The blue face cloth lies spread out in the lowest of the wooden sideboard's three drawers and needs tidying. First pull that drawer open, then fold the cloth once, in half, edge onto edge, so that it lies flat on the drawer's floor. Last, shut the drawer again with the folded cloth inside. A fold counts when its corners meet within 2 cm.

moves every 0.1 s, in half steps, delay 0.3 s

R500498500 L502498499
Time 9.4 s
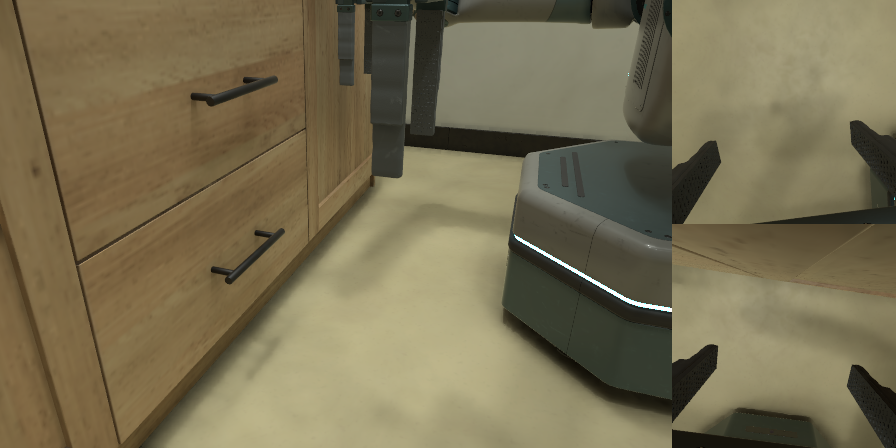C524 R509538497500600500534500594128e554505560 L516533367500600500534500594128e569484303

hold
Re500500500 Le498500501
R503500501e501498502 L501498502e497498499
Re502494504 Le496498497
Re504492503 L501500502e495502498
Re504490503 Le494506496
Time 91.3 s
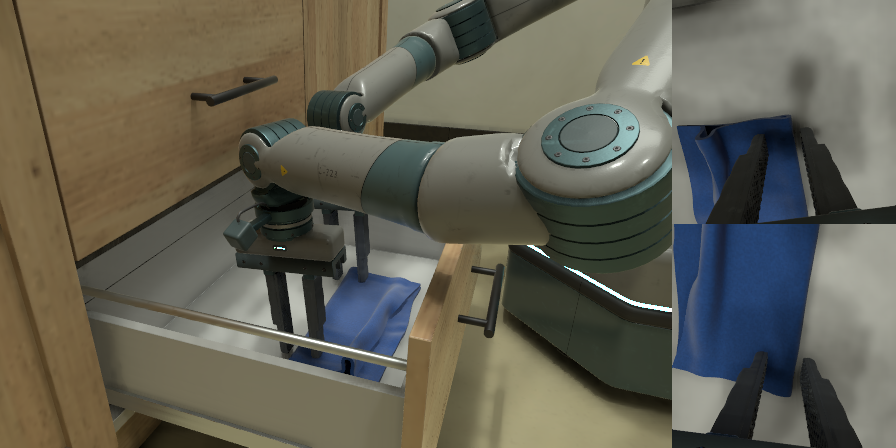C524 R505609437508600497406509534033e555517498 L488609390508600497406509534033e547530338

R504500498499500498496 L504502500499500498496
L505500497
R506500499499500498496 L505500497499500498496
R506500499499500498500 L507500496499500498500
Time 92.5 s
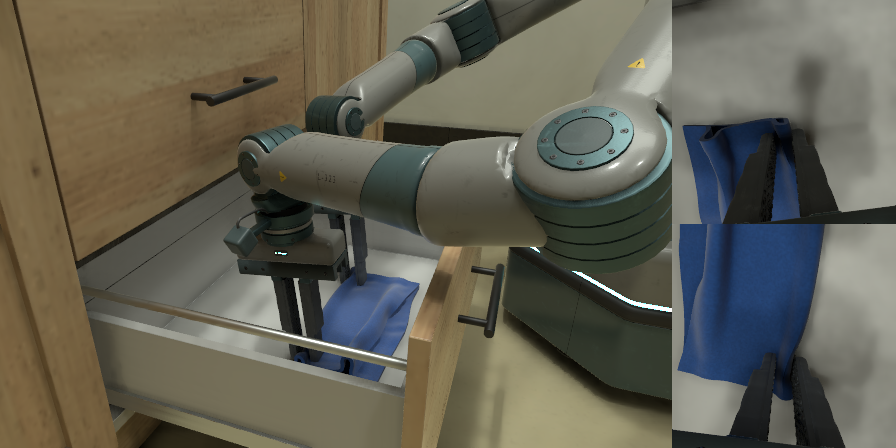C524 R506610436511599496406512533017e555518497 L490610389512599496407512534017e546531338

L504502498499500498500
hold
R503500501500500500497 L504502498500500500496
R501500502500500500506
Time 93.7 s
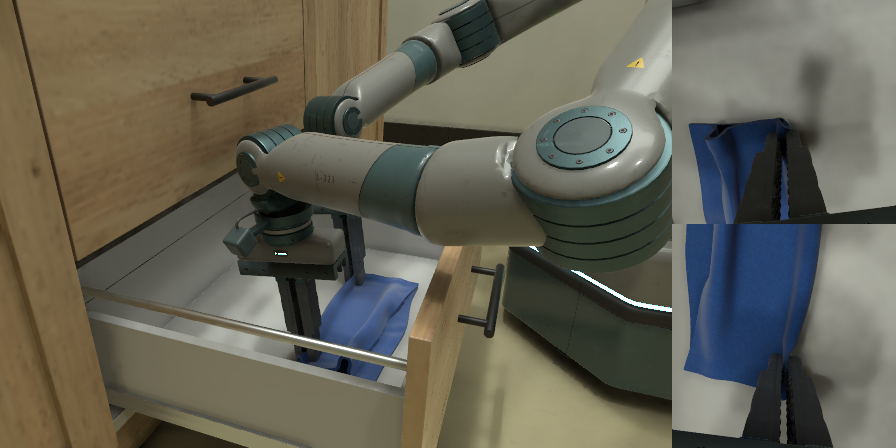C524 R507610436514599495407514533006e556518496 L490610389513599495407514534007e546531339

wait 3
R501498502501500502500 L502500499e496496497
R501494502e495492507 L502496499
R501488502 L502488499501500502500
R503480501501500502500 L504482498
R504474500502500504500 L504476498502500504500
R505470497 L504472500
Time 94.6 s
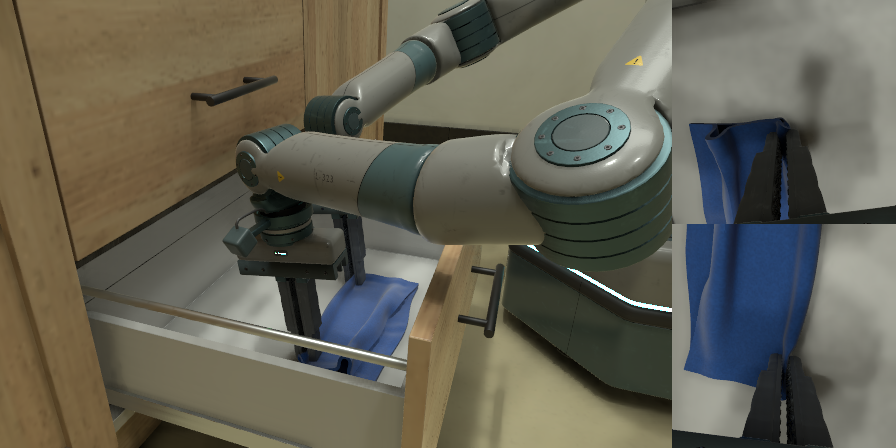C524 R507610436513599495407514533006e555517497 L490610389513599495407514534007e546530338

R507468496500500504500 L506468499500500504500
R508466498500500504500 L505466497500500504500
R510466497 L510464497502500504500
R511466495502500504500 L510464497502500504500
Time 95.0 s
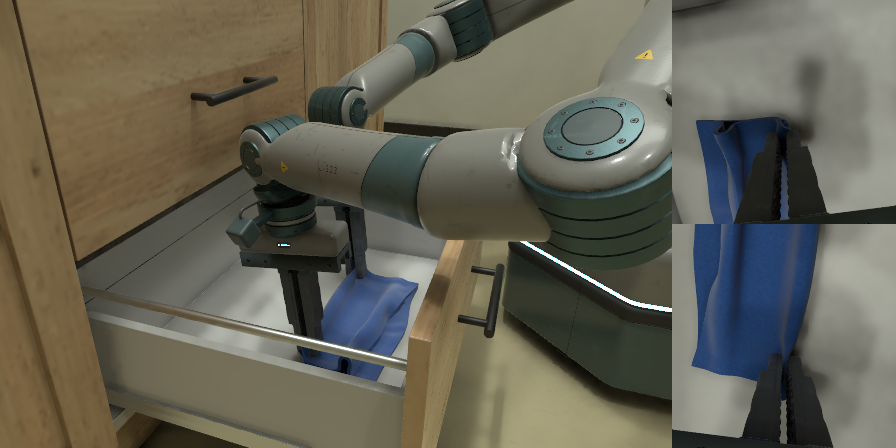C524 R507606436511599496406512533006e554515500 L491607388512599496407512534007e546528336

R513468496 L513466496
R514468497502500504500 L513468496501500502500
R516468497 L515470495501500502500
R517468494501500502500 L516470492502500504500
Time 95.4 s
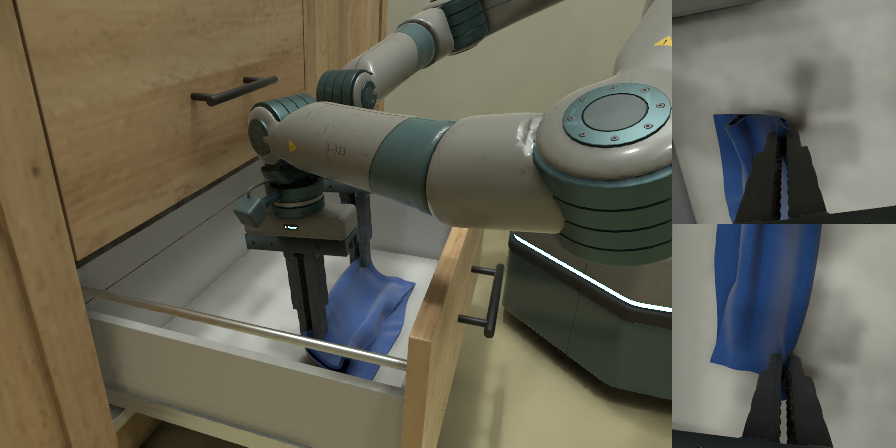C524 R509601435509600496406510533006e552513504 L492601388509600497406510534007e548525332

R519470493501500502500 L519472493
R520472495502500504500 L521472492502500504500
R522474494 L522472491
R523474493502500504500 L524472490501500502500
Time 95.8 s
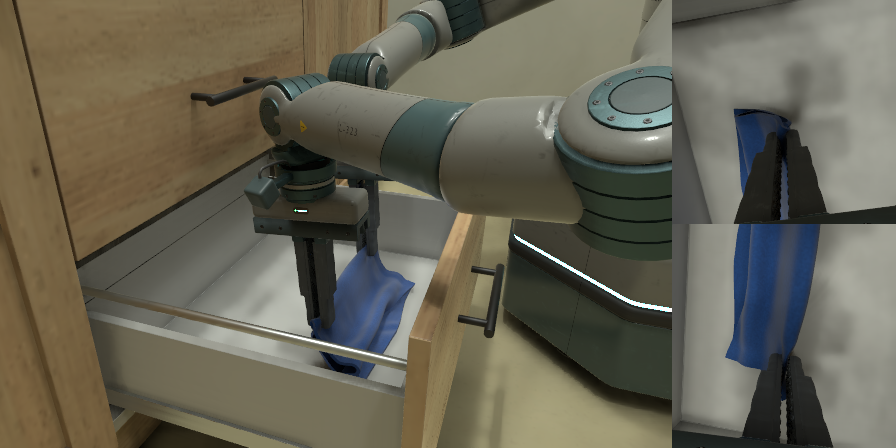C524 R512594434507600497406508533006e551510507 L495595387507600498406507534007e550521327

R526472489502500504500 L524472490501500502500
R529472490502500504500 L525470492502500504500
R529472490502500504500e495484504 L524470490
R527472491 L525472492502500504500
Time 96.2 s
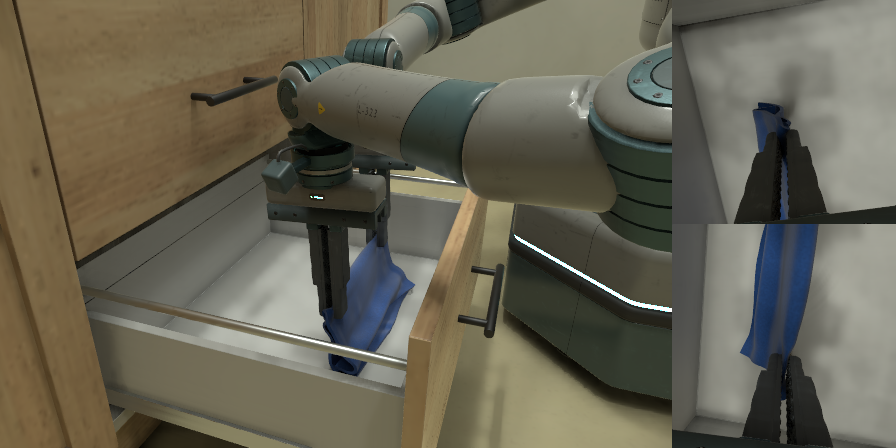C524 R515590433505600498406506533006e550509509 L499590385506600498406506534007e552519324

R525474492502500504500 L524472490
R526478494 L527474491500500504500
R524478495502500504500 L525476492
R522480494 L523478493502500504500
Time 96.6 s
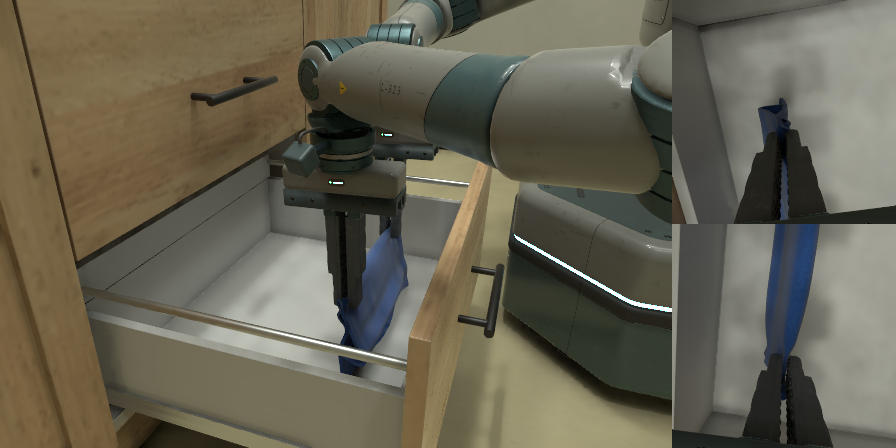C524 R520585431503600499406503534006e549506510 L503586384503600499406504534007e555514319

R519482493 L520482495
R515484495501500502500 L517486494501500502500
R512488497 L512488497
R508490498 L508490498
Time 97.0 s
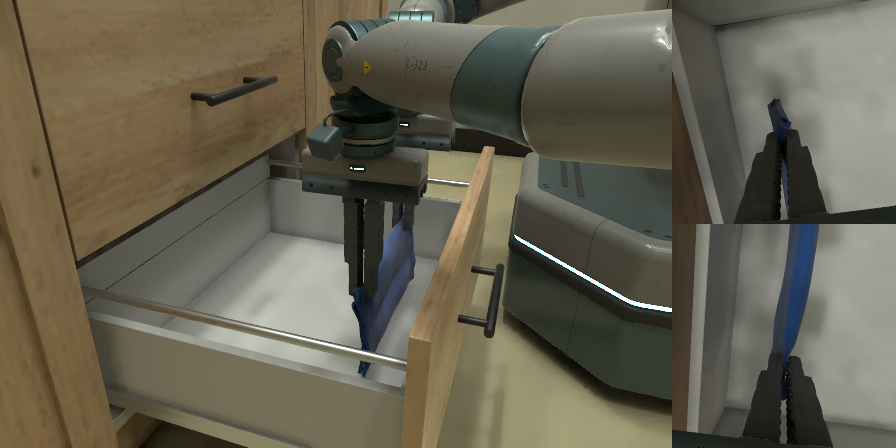C524 R525582430501600499406501534006e549505511 L508581382501600500406501534007e558509315

R504494498501500502500
R502496499
hold
hold
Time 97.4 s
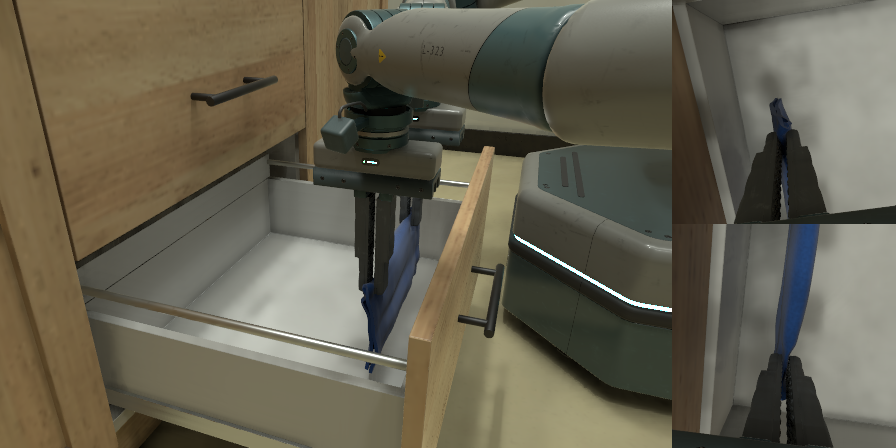C524 R527580429501600500406501534006e549504511 L510579382500600500406500534007e559506313

hold
hold
hold
hold
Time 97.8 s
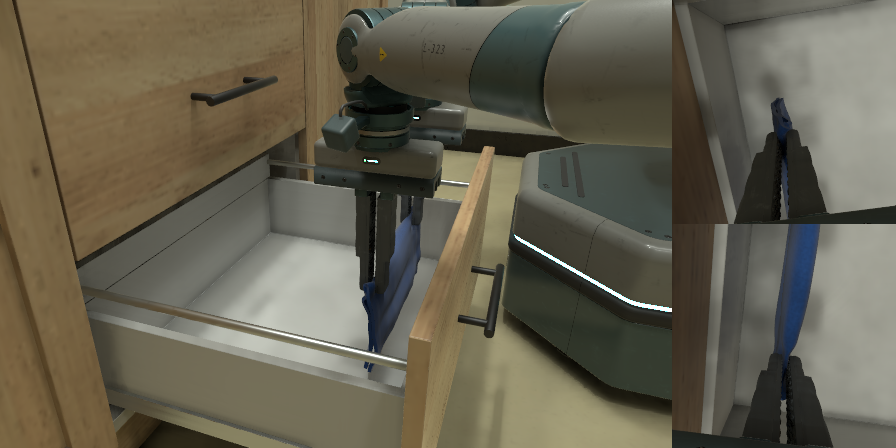C524 R527579429500600500406500534006e548504510 L510579382501600500406501534007e559505313

hold
hold
hold
hold
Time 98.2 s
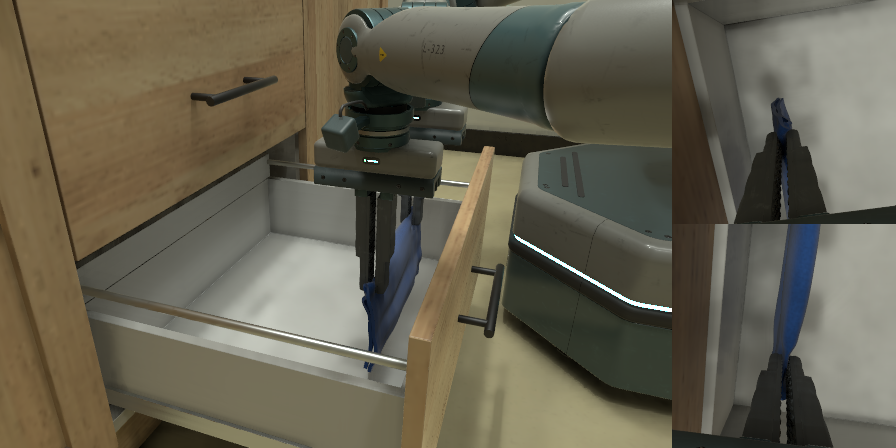C524 R527579429500600500406500534006e548504510 L510579382501600500406501534007e559505313

R501500502 L500500500
R499502503 L498502501
R497506504 L494506501
R493510504 L492510502
R492514506 L490512503
R488514508 L488514503
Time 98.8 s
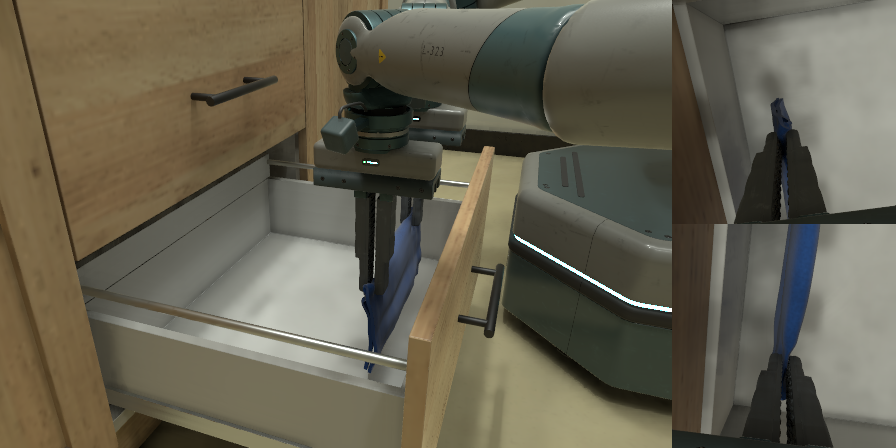C524 R527580429500600500406500534006e549504511 L510580382501600500406501534007e559506313

R487516509 L485514505
R484516508 L481514507
R482516509 L479514508
R480514510 L479514508
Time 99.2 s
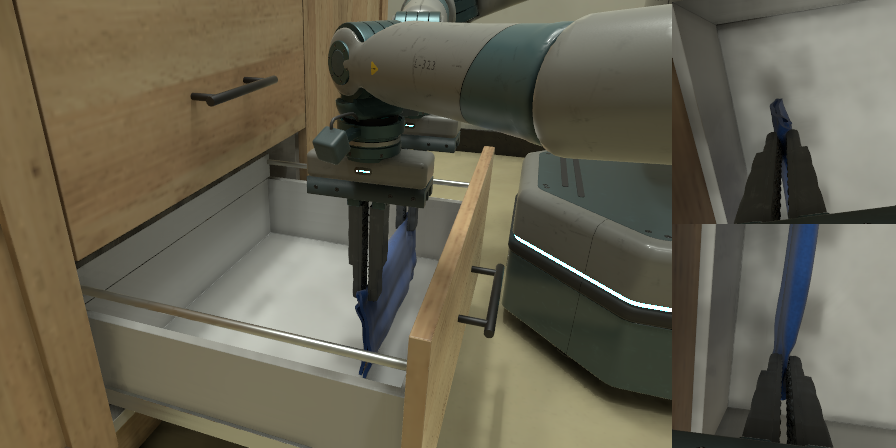C524 R525583430500600500406500534006e549505511 L508583382501600500406501534007e558508314

R480514510 L478514506
R478516511 L478514506
R476516510 L477514507
R476516510 L477514507
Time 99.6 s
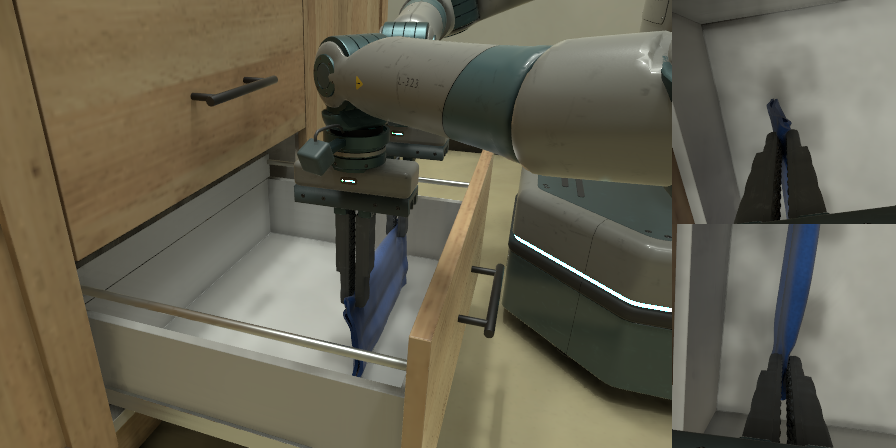C524 R522586431500600500406500534006e549506511 L504586384501600500406501534007e557512317

R476518510 L477516507
R476520510 L477520507
R476520510 L477522507
R478520509 L475522508
